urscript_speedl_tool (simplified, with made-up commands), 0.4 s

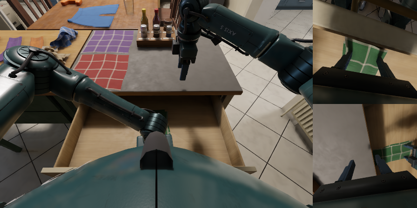R 95 345 428, -1 100 0, 0 0 -100, 61. L -5 538 179, 0 100 0, -100 0 -7, 73. Base. Head 0 52. Camera 1177, 0 79 62, 100 0 0

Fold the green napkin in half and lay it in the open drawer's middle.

right: speedl(in_tool([0.000, 0.000, 0.000, 0.00, 0.00, 0.00]), a=5)
right: rq_move(114)
left: speedl(in_tool([-0.002, 0.036, 0.000, -0.01, 0.00, 0.13]), a=5)
left: rq_move(87)
set_base([0.000, 0.000, 0.000])
set_head([0.00, 0.00])
